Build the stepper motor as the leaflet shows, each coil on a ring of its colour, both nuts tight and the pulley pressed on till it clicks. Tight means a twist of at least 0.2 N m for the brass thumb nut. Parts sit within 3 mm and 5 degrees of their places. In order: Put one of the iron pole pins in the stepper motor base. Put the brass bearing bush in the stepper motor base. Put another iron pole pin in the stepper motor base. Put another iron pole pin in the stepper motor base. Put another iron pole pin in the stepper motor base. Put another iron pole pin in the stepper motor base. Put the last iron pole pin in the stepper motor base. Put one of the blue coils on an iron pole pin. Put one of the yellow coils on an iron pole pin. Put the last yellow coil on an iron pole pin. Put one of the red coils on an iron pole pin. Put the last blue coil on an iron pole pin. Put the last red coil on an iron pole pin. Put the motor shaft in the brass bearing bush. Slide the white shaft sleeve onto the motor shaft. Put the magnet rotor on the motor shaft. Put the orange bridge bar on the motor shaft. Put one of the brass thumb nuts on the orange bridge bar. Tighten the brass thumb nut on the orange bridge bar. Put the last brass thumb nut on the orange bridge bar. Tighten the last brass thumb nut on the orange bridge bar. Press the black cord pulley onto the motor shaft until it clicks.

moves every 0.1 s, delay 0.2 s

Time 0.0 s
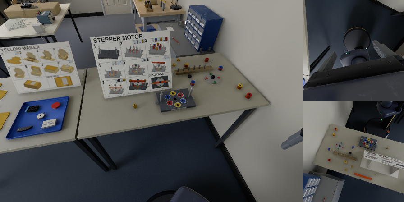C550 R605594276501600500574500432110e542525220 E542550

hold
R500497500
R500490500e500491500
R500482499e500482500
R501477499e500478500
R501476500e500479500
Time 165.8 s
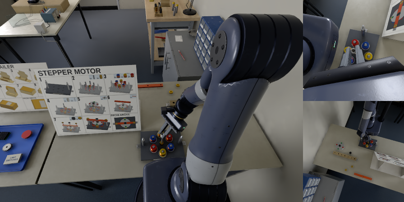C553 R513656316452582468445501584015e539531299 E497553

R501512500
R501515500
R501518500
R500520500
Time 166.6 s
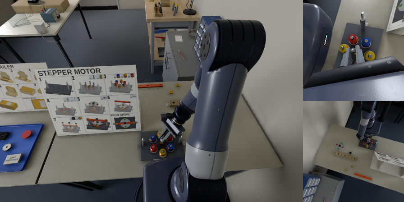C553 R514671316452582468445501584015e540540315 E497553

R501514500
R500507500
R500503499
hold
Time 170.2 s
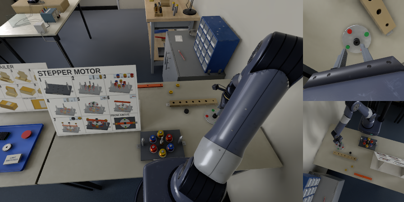C553 R603670359499600500544501590042e571548314 E497553

R501504500
R499501500500500499500
hold
hold
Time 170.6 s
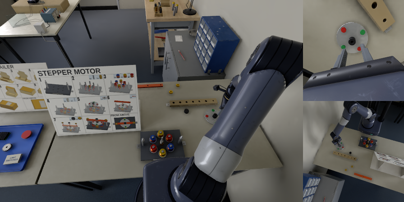C553 R604673360500600499545501589042e572550315 E497553

hold
R498507499
R496516499
R495521500
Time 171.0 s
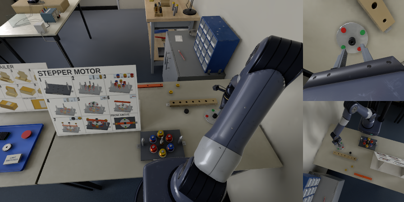C553 R604674360500600499545501589042e572550316 E497553

R495521500
R497519499
R499516499
R500510499
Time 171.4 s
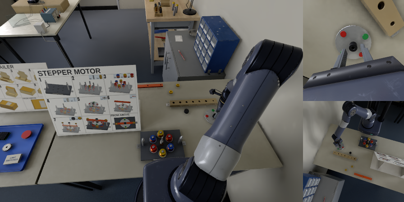C553 R602683360500600499545501589042e574555320 E497553

R500505500
hold
hold
R499499499500500500477
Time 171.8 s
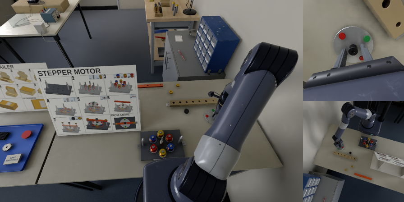C553 R602686360500600499545501589042e575557322 E497553

hold
hold
hold
hold
hold
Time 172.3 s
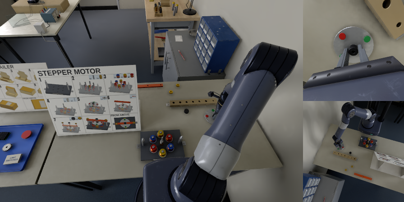C553 R602686360500600499545501589026e575557322 E497553

R500498499
R500489499500500500490
R498477498
R490465495
R481460490500499500500
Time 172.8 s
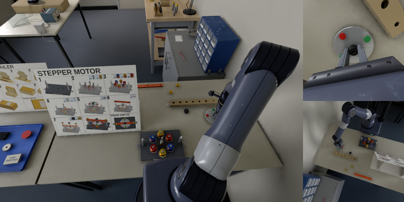C553 R602682359500600499545501589025e573554319 E497553

R470464484
R461473479500498500500
R455480477
R454484475500498501500
